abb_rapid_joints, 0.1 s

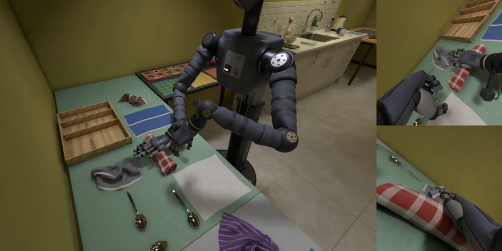R joints 37 12 -73 75 -27 -59 87, 617 -8 -2, 46 0 -89, 89 -2 46, 29, tips 55 103 75, 26 141 101, 4 153 102, -18 147 96, -39 123 85. L joints 44 40 -45 108 47 -79 27, 542 157 162, -8 0 -100, -92 38 7, 35, tips 15 -22 124, 21 -71 125, 4 -72 125, -12 -72 122, -27 -74 110. Torso joints 749. Base. Camera 860 634 732, -47 -64 -61, -82 58 2
T_ROB_R: MoveAbsJ [37.2,12.1,-72.9,75.2,-27.0,-59.1,87.5], vmax, fine, tool0;
T_ROB_R: g_MoveTo 28.7;
T_ROB_R: Set_thumb [55.1,103.3,75.2];
T_ROB_R: Set_index [26.4,140.7,100.5];
T_ROB_R: Set_middle [4.1,153.3,101.9];
T_ROB_R: Set_ring [-18.3,146.8,95.6];
T_ROB_R: Set_little [-39.5,122.9,85.2];
T_ROB_L: MoveAbsJ [44.1,39.9,-45.3,108.3,47.0,-79.0,26.7], vmax, fine, tool0;
T_ROB_L: g_MoveTo 34.7;
T_ROB_L: Set_thumb [15.5,-21.9,124.2];
T_ROB_L: Set_index [21.0,-71.5,125.3];
T_ROB_L: Set_middle [4.2,-71.6,124.9];
T_ROB_L: Set_ring [-12.4,-71.5,122.0];
T_ROB_L: Set_little [-27.2,-73.5,109.6];
Set_torso [749.3];
Set_base [0.0,0.0,0.0];

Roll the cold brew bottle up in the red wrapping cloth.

T_ROB_R: MoveAbsJ [38.3,10.5,-72.5,71.1,-27.0,-57.0,87.5], vmax, fine, tool0;
T_ROB_R: Set_thumb [56.0,103.3,75.3];
T_ROB_R: Set_index [26.9,143.5,96.4];
T_ROB_R: Set_middle [4.0,153.4,101.8];
T_ROB_R: Set_ring [-18.2,147.1,95.5];
T_ROB_R: Set_little [-39.4,122.9,85.2];
T_ROB_L: MoveAbsJ [44.1,39.9,-45.3,108.2,47.1,-78.9,26.6], vmax, fine, tool0;
T_ROB_L: Set_thumb [15.3,-21.3,124.7];
T_ROB_L: Set_index [21.1,-71.4,125.3];
T_ROB_L: Set_middle [4.1,-72.5,125.5];
T_ROB_L: Set_ring [-12.1,-70.8,121.7];
T_ROB_L: Set_little [-28.0,-72.9,109.9];
